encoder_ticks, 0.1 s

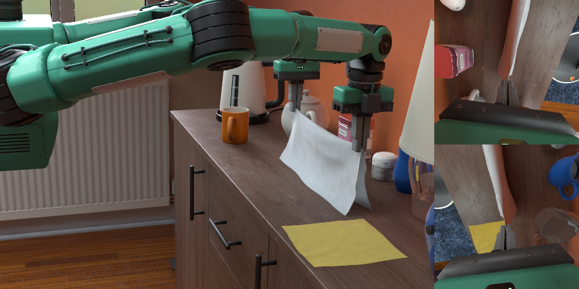R joints 111 34 -118 65 -68 83 -63, 740 -314 948, 0 0 -100, 100 -2 0, 2. L joints 100 10 -97 55 -79 91 -46, 747 47 948, 0 -1 -100, -100 2 0, 2. Torso joints 513. Camera 137 -1395 1296, 26 92 -28, 96 -27 1
3314,2432,704,2793,1278,2996,1334,2,3189,2156,943,2673,1152,3081,1522,2,513

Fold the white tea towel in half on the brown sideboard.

3324,2424,712,2773,1282,3019,1325,3,3203,2144,947,2646,1157,3103,1508,3,513
